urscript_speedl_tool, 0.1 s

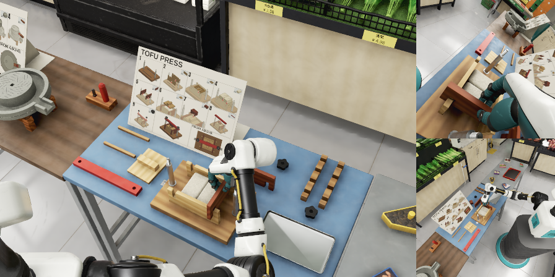R -8 1104 745, -2 100 -6, -88 1 48, 7, tips 15 36 124, 24 58 125, 6 58 125, -10 43 56, -22 42 51. Base. Camera 1228, -3 76 65, 100 4 0

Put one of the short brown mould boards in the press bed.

speedl(in_tool([0.004, 0.006, 0.020, 0.00, 0.00, 0.00]), a=5)
rq_move(255)
set_thumb([0.000, 0.000, 0.000])
set_index([0.000, 0.000, 0.000])
set_middle([0.000, 0.000, 0.000])
set_ring([0.000, 0.000, 0.000])
set_little([0.000, 0.000, 0.000])
set_base([0.000, 0.000, 0.00])
